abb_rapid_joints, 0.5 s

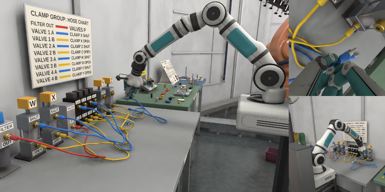R joints -1 36 88 -11 35 101, 750 -15 113, 36 -11 -93, -4 -99 10, 16, tips 0 -10 149, -20 6 93, 17 23 147, -4 9 147, 12 4 124. Torso joints 670. Base. Camera 160 1069 393, 40 -89 -22, -91 -41 1
MoveAbsJ [-1.1,36.1,87.7,-11.4,35.3,100.6], vmax, fine, tool0;
g_MoveTo 15.9;
Set_thumb [0.0,-10.0,149.1];
Set_index [-20.0,6.3,93.2];
Set_middle [16.7,23.1,146.9];
Set_ring [-3.8,8.5,146.9];
Set_little [12.5,3.9,123.7];
Set_torso [670.4];
Set_base [0.0,0.0,0.0];

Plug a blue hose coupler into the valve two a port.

MoveAbsJ [-5.9,33.3,88.5,-10.6,37.5,97.9], vmax, fine, tool0;
g_MoveTo 0.9;
Set_thumb [0.0,-5.5,147.1];
Set_index [-20.0,6.2,93.4];
Set_middle [16.6,23.0,146.9];
Set_ring [-3.8,5.2,144.9];
Set_little [13.0,4.6,122.2];
Set_base [0.1,0.2,0.0];
